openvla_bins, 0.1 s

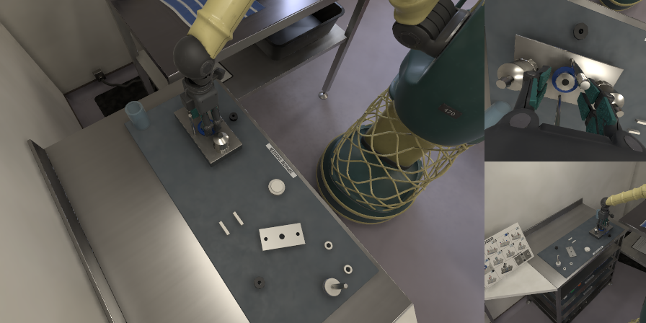R -103 -118 799, -2 43 90, 58 74 -34, 61. Camera 755, 2 -43 -90

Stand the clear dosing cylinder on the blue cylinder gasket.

128 124 117 128 128 128 138
